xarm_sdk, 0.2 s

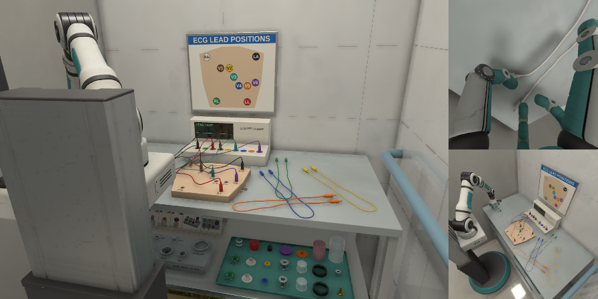R 454 408 42, 0 0 -100, -100 10 0, 40, tips 0 -28 133, 112 -36 130, 17 23 133, -16 23 133, -111 -36 131. Base. Camera -583 -429 570, 91 22 -35, 23 -97 -3
arm.set_servo_cartesian([453.9, 408.3, 42.2, -179.9, -0.2, -95.5])
arm.set_gripper_position(215)
arm.move_thumb(0.0, -28.0, 132.5)
arm.move_index(111.5, -36.0, 129.7)
arm.move_middle(16.8, 22.7, 132.6)
arm.move_ring(-16.2, 22.6, 132.6)
arm.move_little(-111.3, -36.2, 130.7)
base.move(0.0, 0.0, 0.0)

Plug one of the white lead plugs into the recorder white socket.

arm.set_servo_cartesian([450.5, 423.7, 45.1, -180.3, 0.1, -82.9])
arm.set_gripper_position(214)
arm.move_thumb(0.0, -27.9, 132.5)
arm.move_index(112.0, -36.2, 129.2)
arm.move_middle(16.7, 22.8, 132.3)
arm.move_ring(-16.2, 23.1, 132.5)
arm.move_little(-113.0, -36.7, 128.9)
base.move(-0.1, 0.0, 0.0)
